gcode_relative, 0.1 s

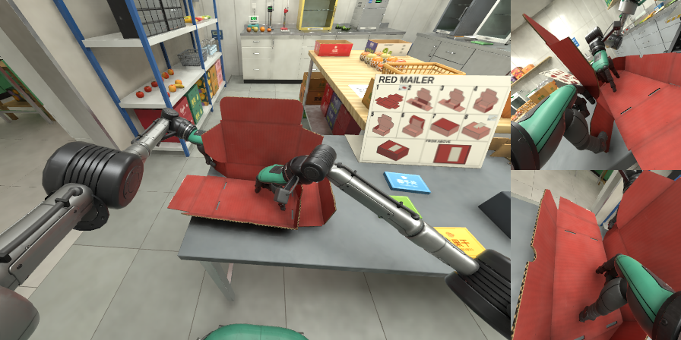R 494 -5 15, 1 2 -100, 60 80 2, 61, tips 15 -8 124, 14 91 127, 7 45 63, -10 43 56, -22 42 51. L 602 153 50, -17 -45 -88, 17 87 -47, 41, tips 14 -7 117, 16 -84 118, 6 -44 74, -10 -40 66, -21 -39 60. Base. Head 4 32. Camera 178 6 441, 71 6 -70, 7 -100 -1

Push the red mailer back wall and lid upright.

T1 G91 G1 X0.0 Y0.0 Z0.0 A0.0 B0.0 C0.0 S46.0
T2 G91 G1 X0.9 Y0.5 Z-0.6 A0.2 B1.0 C1.3 S41.1
T2 M100 (thumb) 0.9 -0.6 1.1
